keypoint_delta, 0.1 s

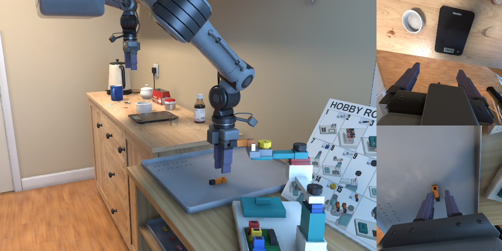R 101 380 946, 0 100 0, 42 0 -91, 29. L -279 158 1689, 0 100 0, 42 0 -91, 94. Base. Camera 441, 0 26 97, 100 0 0

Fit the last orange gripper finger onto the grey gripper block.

R499510510499500501501500502 L500500500500500500500500500 B500500500
